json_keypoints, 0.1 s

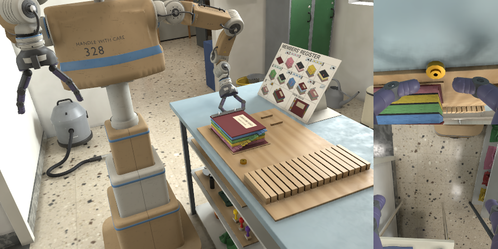R 470 -217 394, 0 0 -100, 0 100 0, 126, tips 0 -74 146, 0 74 147. L 115 511 24, 64 -5 -76, 8 100 0, 37, tips 0 27 130, 0 -26 130. Base. Camera 1310 -108 679, -85 26 -46, 34 93 -10
{"right": {"points": [470.0, -216.6, 514.3, 469.7, -289.8, 394.4, 469.7, -143.7, 394.2], "thumb": [0.0, -74.4, 146.1], "index": [0.0, 73.6, 146.7]}, "left": {"points": [37.7, 517.4, 116.3, 116.9, 539.5, 24.3, 112.6, 482.6, 24.6], "thumb": [0.0, 27.4, 129.9], "index": [0.0, -26.3, 130.4]}, "base": [0.0, 0.0, 0.000]}

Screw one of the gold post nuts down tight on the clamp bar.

{"right": {"points": [469.8, -216.4, 514.4, 469.6, -289.7, 394.5, 469.6, -143.6, 394.2]}, "left": {"points": [39.1, 517.3, 108.8, 118.3, 539.5, 16.8, 114.0, 482.7, 17.1], "thumb": [0.0, 27.0, 129.5], "index": [0.0, -27.0, 130.9]}}
